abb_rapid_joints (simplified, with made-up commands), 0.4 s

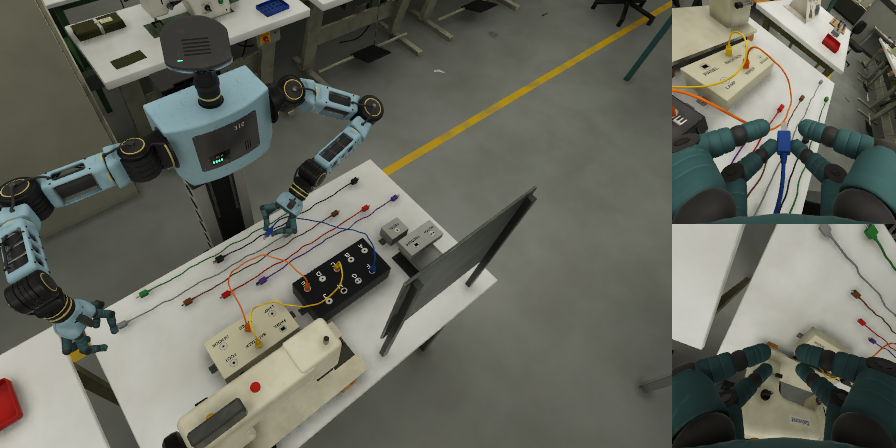R joints 94 101 -83 98 100 -89 -127, 390 -521 297, 21 15 -97, -57 82 0, 20, tips 19 -19 109, 19 18 108, -19 21 131, -19 -21 131. L joints 50 61 -79 139 -115 31 -68, 321 -12 211, 14 -83 -53, -82 -41 41, 24, tips 19 20 109, 19 -20 109, -19 -13 131, -19 13 130. Torso joints 762. Base. Camera 959 -329 1306, -41 38 -83, 61 79 6
T_ROB_R: MoveAbsJ [93.7,101.2,-82.6,98.4,100.0,-88.9,-126.9], v10, fine, tool0;
T_ROB_R: g_MoveTo 20.0;
T_ROB_R: Set_thumb [18.6,-18.7,108.8];
T_ROB_R: Set_index [18.6,17.5,107.7];
T_ROB_R: Set_middle [-18.6,20.9,131.1];
T_ROB_R: Set_ring [-18.6,-21.3,131.1];
T_ROB_L: MoveAbsJ [49.9,61.2,-79.0,139.2,-115.1,30.7,-67.6], v10, fine, tool0;
T_ROB_L: g_MoveTo 23.6;
T_ROB_L: Set_thumb [18.6,19.8,109.1];
T_ROB_L: Set_index [18.6,-20.0,109.3];
T_ROB_L: Set_middle [-18.6,-13.4,130.9];
T_ROB_L: Set_ring [-18.6,13.4,130.4];
Set_torso [761.8];
Set_base [0.0,0.0,0.0];

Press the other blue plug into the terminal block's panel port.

T_ROB_R: g_MoveTo 20.7;
T_ROB_R: Set_thumb [18.6,-18.8,108.8];
T_ROB_R: Set_index [18.6,17.5,108.5];
T_ROB_R: Set_middle [-18.6,20.9,131.2];
T_ROB_R: Set_ring [-18.6,-21.4,131.0];
T_ROB_L: MoveAbsJ [50.7,56.3,-74.0,138.1,-120.1,38.7,-41.3], v80, fine, tool0;
T_ROB_L: g_MoveTo 23.4;
T_ROB_L: Set_thumb [18.6,19.9,109.2];
T_ROB_L: Set_index [18.6,-19.7,109.3];
T_ROB_L: Set_middle [-18.6,2.2,124.5];
T_ROB_L: Set_ring [-18.6,-2.0,124.1];
Set_base [-0.1,0.1,0.0];
